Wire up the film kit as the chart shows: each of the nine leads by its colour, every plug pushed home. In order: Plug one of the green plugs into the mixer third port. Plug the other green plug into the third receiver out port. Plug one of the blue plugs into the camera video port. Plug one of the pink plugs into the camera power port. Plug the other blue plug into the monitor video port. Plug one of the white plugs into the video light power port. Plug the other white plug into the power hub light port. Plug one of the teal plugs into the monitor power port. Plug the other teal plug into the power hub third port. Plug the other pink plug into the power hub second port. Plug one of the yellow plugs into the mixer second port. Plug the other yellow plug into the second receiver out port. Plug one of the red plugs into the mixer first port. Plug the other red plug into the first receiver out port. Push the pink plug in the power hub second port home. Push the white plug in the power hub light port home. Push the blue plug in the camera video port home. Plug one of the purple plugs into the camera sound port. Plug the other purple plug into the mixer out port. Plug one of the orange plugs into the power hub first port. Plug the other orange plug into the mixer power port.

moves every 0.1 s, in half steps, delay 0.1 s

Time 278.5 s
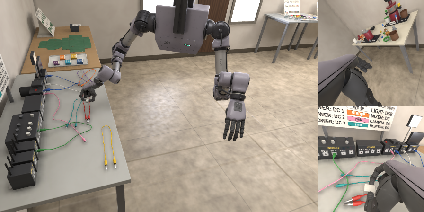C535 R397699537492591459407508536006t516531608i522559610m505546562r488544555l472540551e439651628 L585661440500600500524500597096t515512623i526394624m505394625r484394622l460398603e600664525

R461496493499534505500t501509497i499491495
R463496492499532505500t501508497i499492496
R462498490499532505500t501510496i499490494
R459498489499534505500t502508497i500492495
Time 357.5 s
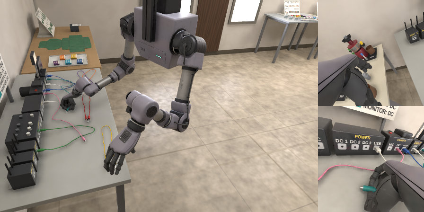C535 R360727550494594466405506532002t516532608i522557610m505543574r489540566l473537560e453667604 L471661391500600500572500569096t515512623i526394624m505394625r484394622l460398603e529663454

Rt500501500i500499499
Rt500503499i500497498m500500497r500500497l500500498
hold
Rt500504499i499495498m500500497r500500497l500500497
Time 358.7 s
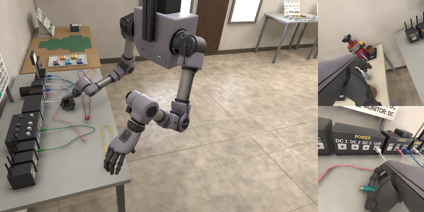C535 R360727550494594466405506532001t516533608i522555609m505544566r488541558l473538553e453667604 L471661391500600500572500569096t515512623i526394624m505394625r484394622l460398603e529663454

R500490500t502516492i499486490r500501500l500501499
R500484500t502512494i499489493m500500498r500501499
R500482500t502509496i499492496m500501498r500501498l500501499
R500480500t503508497l500501499
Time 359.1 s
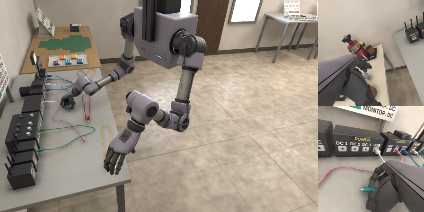C535 R360724550494594466405506532000t514534608i522554609m505545564r488543557l472539552e453666605 L471661391500600500572500569096t515512623i526394624m505394625r484394622l460398603e529663454

R500482500l500501499
R499488503m500500499
hold
hold
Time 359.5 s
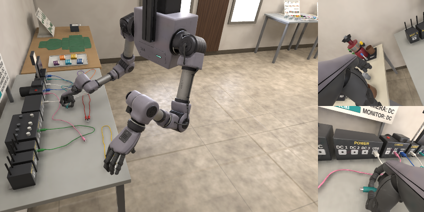C535 R360721550494594466405506532000t514534608i522554609m505545563r488543556l472540551e453665606 L471661391500600500572500569096t515512623i526394624m505394625r484394622l460398603e529663454

hold
R499496498499504498500
R496492498501510497500
R494488497503516498500
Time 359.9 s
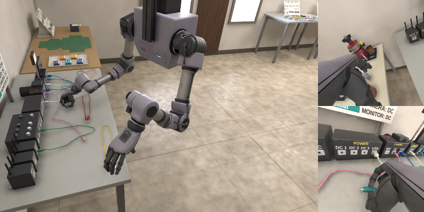C535 R359721550494594466407507535000t514534608i522554609m505545562r488543556l472540551e452666605 L471661391500600500572500569096t515512623i526394624m505394625r484394622l460398603e529663454

R491484496503520498500
R488480495502526499500t503509496
R486480496502528499500
R488482495502528499500
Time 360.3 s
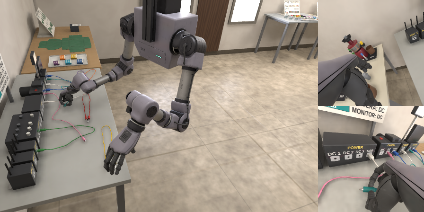C535 R357717550489594469415507552000t514534608i522554609m505545562r488543556l472540551e451668599 L471661391500600500572500569096t515512623i526394624m505394625r484394622l460398603e529663454

R489482497500530500500
R488486500499530503500
R487490498498530504500
R487496498496528505500
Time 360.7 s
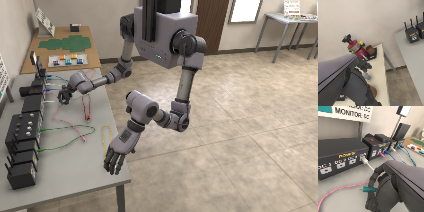C535 R354714549481594471428507569000t514534608i522554609m505545562r488543556l472540551e449669592 L471661391500600500572500569096t515512623i526394624m505394625r484394622l460398603e529664454

R488498500496528505500
R489502502498528504500
R489500502498530504500
R489500502498530504500
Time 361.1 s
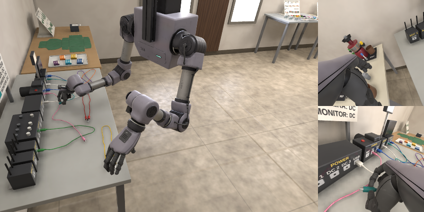C535 R351713549472592474445507583000t514534608i522554609m505545562r488543556l472540551e447670586 L471661391500600500572500569096t515512623i526394624m505394625r484394622l460398603e529664454

R489500502499530503500
R489500502499528503500
R490502503501528502500
R490504503503530501500
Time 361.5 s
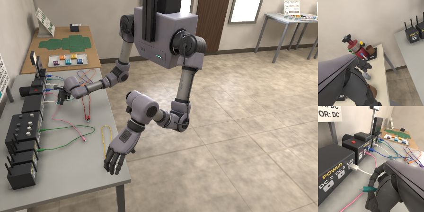C535 R349713550466592479461507592000t514534608i522554609m505545562r488543556l472540551e445670581 L471661391500600500572500569096t515512623i526394624m505394625r484394622l460398603e529664454

R488504503503530501500t504509496
R487504501504528502500
R484504500505528501500
R479506496505530501500
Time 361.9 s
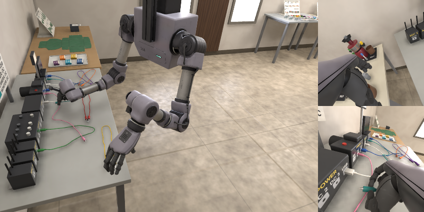C535 R346715551461592491485504599001t515534608i522554609m505545562r488543556l472540551e439669571 L471661391500600500572500569096t515512623i526394624m505394625r484394622l460398603e529664454

R475508494507528500500
R473512493507522500500
R471516489504516500500
R474516492
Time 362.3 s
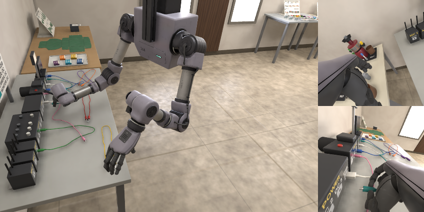C535 R340717550460592501502499600001t515534608i522554609m505545562r488543556l472540551e430665561 L471661391500600500572500569096t515512623i526394624m505394625r484394622l460398603e529664454

R481514495t503511495
R490508499t503510495
hold
R500500500
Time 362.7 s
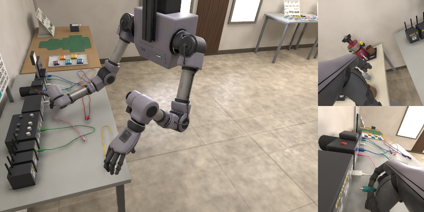C535 R337719549460592502503500600001t515534608i522554609m505545562r488543556l472540551e427663559 L471661391500600500572500569096t515512623i526394624m505394625r484394622l460398603e529663454

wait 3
R496500498500498500500
R492498495500496500500
R490498494500494500500
R489498493500494500500
